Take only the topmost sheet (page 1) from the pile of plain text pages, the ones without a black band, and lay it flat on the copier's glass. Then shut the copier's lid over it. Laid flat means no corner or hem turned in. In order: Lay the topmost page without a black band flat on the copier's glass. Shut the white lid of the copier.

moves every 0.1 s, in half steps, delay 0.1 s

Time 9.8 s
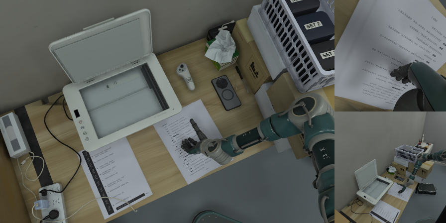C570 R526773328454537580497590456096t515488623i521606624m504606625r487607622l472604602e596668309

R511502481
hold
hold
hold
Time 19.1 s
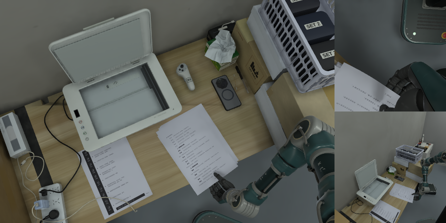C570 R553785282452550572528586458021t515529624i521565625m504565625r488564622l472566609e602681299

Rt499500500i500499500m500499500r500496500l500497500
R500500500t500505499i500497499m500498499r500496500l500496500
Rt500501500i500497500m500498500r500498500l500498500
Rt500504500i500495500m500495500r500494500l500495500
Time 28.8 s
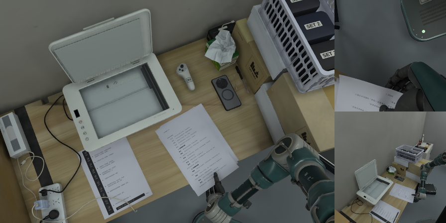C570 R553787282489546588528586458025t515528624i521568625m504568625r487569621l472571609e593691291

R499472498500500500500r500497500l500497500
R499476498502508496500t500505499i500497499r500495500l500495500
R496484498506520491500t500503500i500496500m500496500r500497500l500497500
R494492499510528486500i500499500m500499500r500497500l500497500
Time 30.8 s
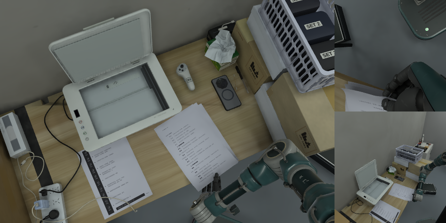C570 R552782282521538590527586458000t515540625i521553626m504551626r487548622l473549610e586696286

Rt500506500i500494499
Rt500506499i500497499m500499499
Rt500509497i499494498m500497498
Rt501515495i499491497m501495498
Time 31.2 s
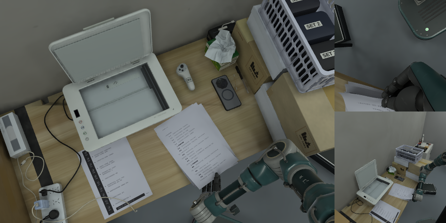C570 R552782282521538590527586458000t515541626i522552626m504549626r487547622l473549609e586696286

Rt501517495i499489496m501494498
hold
Rt501517494
Rt500517494m500495497
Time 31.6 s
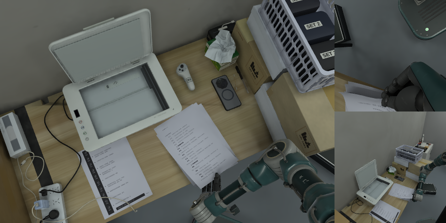C570 R552782282521538590527586458000t516541626i523551626m504548626r487547622l473549609e586696286

hold
hold
hold
R505500490
R511500484
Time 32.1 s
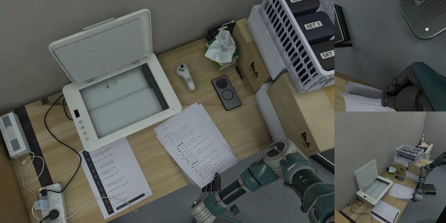C570 R552782282521538590527586458000t516541626i523551626m503547626r487547622l473549609e586696286

R515500479
R513498480
R507498486
hold
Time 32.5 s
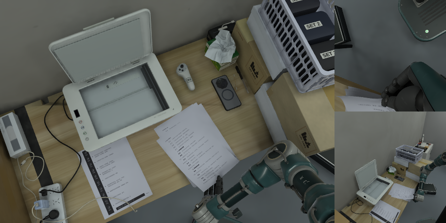C570 R555782279521538590527586458000t516541626i523551626m503547626r487547622l473549609e588697285

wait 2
R506502494
R509506487
R512508482
R513508480
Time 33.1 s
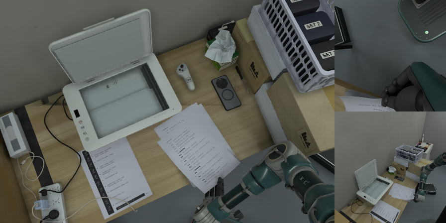C570 R556783277521538590527586458000t516541626i523551626m503547626r487547622l473549609e588697284

R514508481
R511508484m501496498
R507510488t500510497i498495498m501501499r500504500l499504500
R503514493500498500500t499508498m501500499r500502500l500502500
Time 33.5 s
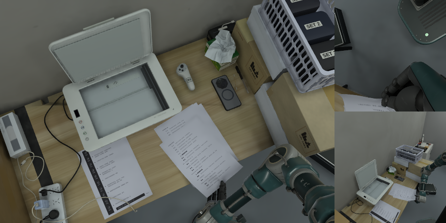C570 R558784274521538590527586458000t516541626i523551626m504548626r487547622l473549609e588698282

R502520496502496499500t499498498i499506500m500506499r500507500l500507500
R502522496500494500500t499491498i499509499m500510499r500513501l500509500
R502516496t500483497i499516499m500517499r500519501l499515500
R502506499t500479499i499518499m500518500r500519500l500517500
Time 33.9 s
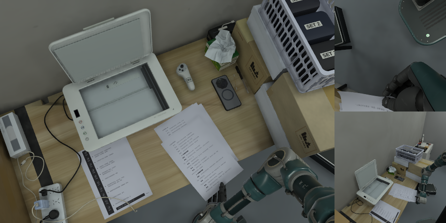C570 R558788274518537591529586459004t515538624i521558625m504556625r487558622l472558609e588700280

Rt500486500i500513500m500513500r500511499
Ri500506500m500507501r500506499l501509500
Rt500499501
hold
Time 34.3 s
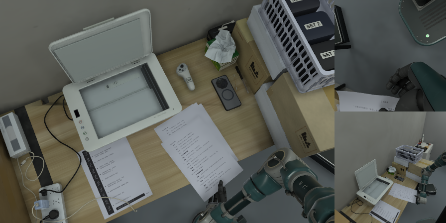C570 R558789274518538591529586459037t515521624i521573625m504572625r487573622l473574610e588700280

R499498503t500503500r500499500l500499500
R495498515502496499500t500507499i500498500m500498499
R494496523t500505500i500497500m500495500r500496500l500497500
R496492519500496500500i500496500m500495500r500495500l500496500
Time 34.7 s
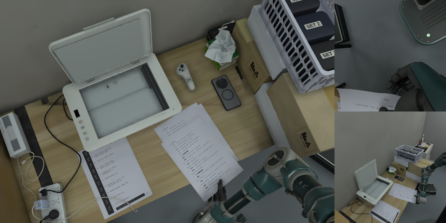C570 R558788277517537591530587460030t515526624i521571625m504570625r487571621l473573610e588699281

R499486510t500506500i500492500m500492500r500491500l500492500
R503484501t500503500i500490500m500495500r500495500
R502486496t500503500i500496500m500495500r500495500l500495500
Rt500503500i500496500m500496500r500496500l500496500
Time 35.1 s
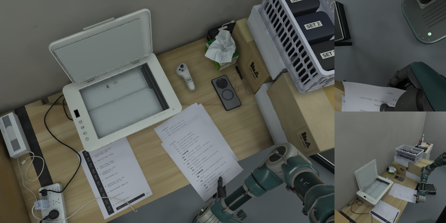C570 R558786278516538591530586459018t515530624i521562625m504563625r487564622l472566610e589697283

hold
Rt500503500
Rt500503499i500498499m500499499r500494500l500494500
Rt500501500i500499500m500499500r500498500l500497500
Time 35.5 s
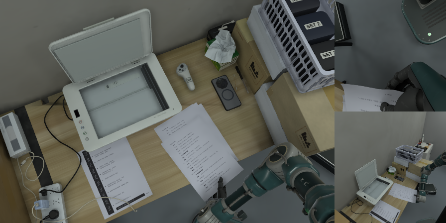C570 R558785278516538591530586459012t515533624i521560625m504560625r487559622l472562610e589697283

Rt500503500i500496500m500496500r500495500l500493499
Ri500497501r500495500l500494499
Rt500504500i500496500m500495500l500494500
Rt500504500i500495500m500495500r500494500l501495500
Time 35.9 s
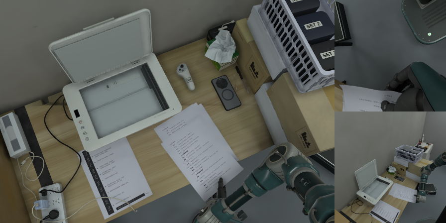C570 R558785278516538591530586459005t515536624i521557626m504556625r487553622l472554609e589697283

Rt500504500i500494500m500495500r500494500l501495500
Rt500504500i500495500m500495500
Rt500504500i500494499m500495500l500498500
Rt500505500i500494498m500495500
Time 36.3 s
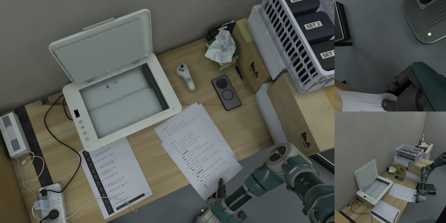C570 R558785278516538591530586459000t515539625i521552626m504550626r487548622l473549609e589697283

Rt500506500
Rt500505499m500498499
Rt501510497i499493498m500497498
Rt501515494i499490496m500495497
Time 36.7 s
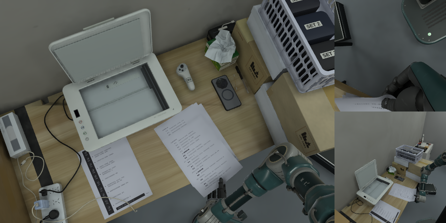C570 R558785278516538591530586459000t515539626i521551626m504549626r487547622l472549609e589697283

hold
hold
hold
hold
